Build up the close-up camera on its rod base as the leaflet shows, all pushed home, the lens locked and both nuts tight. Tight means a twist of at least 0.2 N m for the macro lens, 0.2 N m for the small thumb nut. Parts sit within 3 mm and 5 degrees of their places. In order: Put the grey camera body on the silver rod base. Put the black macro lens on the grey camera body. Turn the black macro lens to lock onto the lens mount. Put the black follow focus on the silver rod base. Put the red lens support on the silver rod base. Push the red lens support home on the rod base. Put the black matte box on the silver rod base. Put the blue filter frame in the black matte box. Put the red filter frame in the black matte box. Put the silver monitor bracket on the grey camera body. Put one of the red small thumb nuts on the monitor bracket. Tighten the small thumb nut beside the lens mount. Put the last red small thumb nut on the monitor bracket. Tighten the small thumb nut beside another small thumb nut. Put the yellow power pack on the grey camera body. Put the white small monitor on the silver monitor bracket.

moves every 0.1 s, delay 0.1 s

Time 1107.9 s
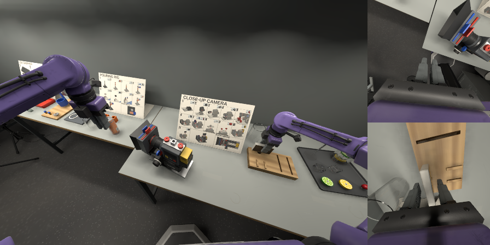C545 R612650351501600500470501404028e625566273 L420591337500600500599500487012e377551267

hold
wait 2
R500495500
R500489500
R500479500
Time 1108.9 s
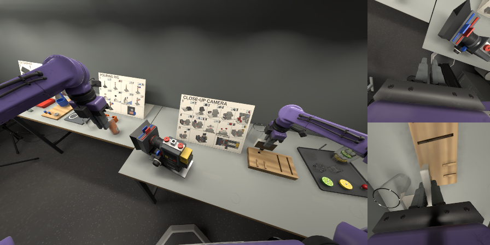C545 R611638350501600501470501405017e626564270 L420591337500600500599500487012e376551266

R456447484499503500500e500487493
R445449485499503500500
R439453487499503500500
R434457489
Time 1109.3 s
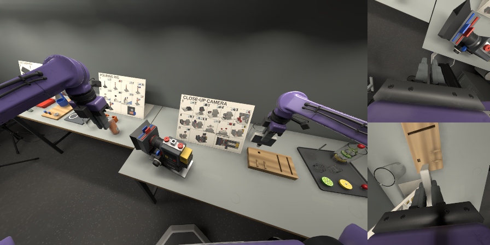C545 R595620345501600500467501406017e626559267 L420591337500600500599500487012e376551267

R432461491499503501500
R430463492500503501500e475466519
R429465494500503501500e470466521
R428468495500503501500e465466523
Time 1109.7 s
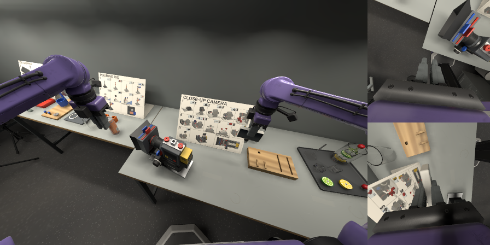C545 R571606342501600500463501407017e619547272 L420591337500600500599500487012e377551266

R427470496e459466523
R425473496500503501500e455468523
R424475496500503501500e451471522
R424477497500503501500e447474521
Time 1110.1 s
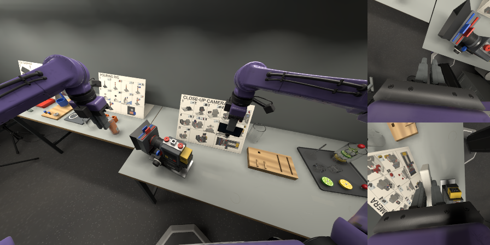C545 R545595341501600500460500408017e605535280 L420591337500600500599500487012e377551266

R423480497500503501500e444478520
R422484497500503501500e441483519
R421487496500503501500e439488517
R421493495500503501500e438493515
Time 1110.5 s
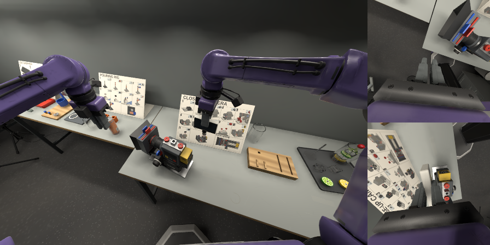C545 R518589340501600500456500410017e586526287 L420591337500600500599500487012e377551267

R423499495e438499513
R435510495500502501500e447504512
R450519495500502501500e460508510
R471523497
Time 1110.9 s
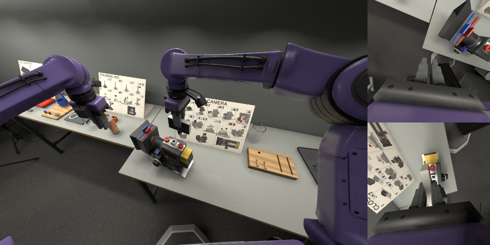C545 R493589338501600499454500411017e564525292 L420591337500600500599500487012e377551267

R488521498
R498513500
hold
hold
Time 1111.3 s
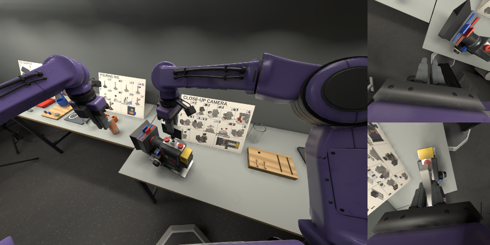C545 R487596338500600499453500412017e558527294 L420591337500600500599500487012e377551266

R499500499
hold
hold
hold
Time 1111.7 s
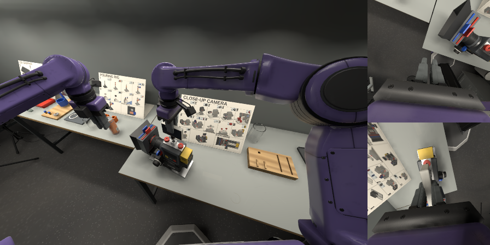C545 R487596338500600499453500412017e558527295 L420591337500600500599500487012e377551266

R501501500
R501503500
R501505500500501501500
R500506500
R500506500
